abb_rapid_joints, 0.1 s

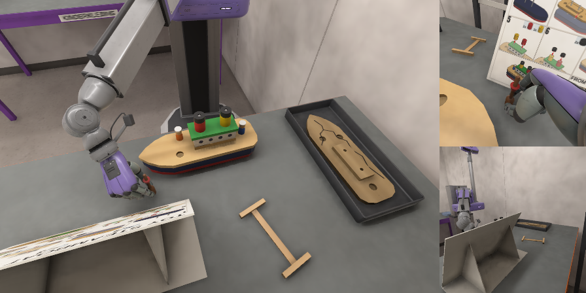R joints 26 76 263 45 -62 -43, 792 -208 30, -6 42 -91, 99 14 0, 0, tips 15 33 121, 16 63 122, 7 32 76, -8 28 69, -16 31 59. Torso joints 709. Base. Camera 1102 -80 574, -61 11 -79, 17 99 1
MoveAbsJ [26.5,75.7,262.6,44.9,-61.6,-43.1], vmax, fine, tool0;
g_MoveTo 0.0;
Set_thumb [14.7,33.1,121.4];
Set_index [15.9,62.8,122.3];
Set_middle [6.7,31.9,75.6];
Set_ring [-8.1,28.5,68.9];
Set_little [-16.1,30.8,59.1];
Set_torso [709.1];
Set_base [0.0,0.0,0.0];

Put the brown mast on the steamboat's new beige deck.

MoveAbsJ [26.3,78.5,249.7,44.0,-64.3,-41.7], vmax, fine, tool0;
g_MoveTo 0.4;
Set_thumb [16.1,45.0,117.5];
Set_index [17.7,50.3,119.4];
Set_middle [6.7,31.2,72.8];
Set_ring [-8.2,27.7,65.9];
Set_little [-16.2,30.6,58.0];
Set_base [-0.1,0.0,0.0];
